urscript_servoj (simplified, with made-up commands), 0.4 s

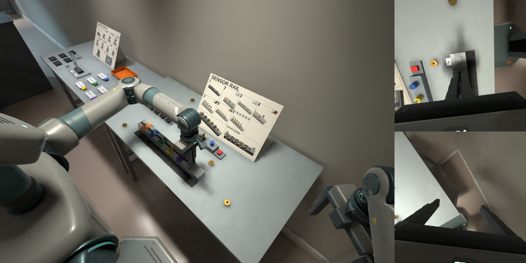R joints 104 71 -81 100 -81 111 -108, 525 -499 244, 0 0 -100, -65 -76 0, 128. L joints 87 21 -87 110 88 -92 -1, 526 21 68, 0 0 -100, -100 0 0, 6. Torso joints 658. Base. Camera 174 -387 814, 48 51 -71, 71 -70 -1
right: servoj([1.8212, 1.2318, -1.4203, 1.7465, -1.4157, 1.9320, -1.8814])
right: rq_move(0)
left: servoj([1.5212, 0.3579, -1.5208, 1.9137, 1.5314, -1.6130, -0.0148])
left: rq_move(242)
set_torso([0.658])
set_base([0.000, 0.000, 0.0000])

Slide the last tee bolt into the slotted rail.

right: servoj([1.8144, 1.2356, -1.4231, 1.7506, -1.4194, 1.9234, -1.8828])
left: servoj([1.5188, 0.4882, -1.5283, 1.9873, 1.5294, -1.6039, -0.0708])
left: rq_move(254)
set_torso([0.662])
set_base([0.000, 0.000, -0.0001])
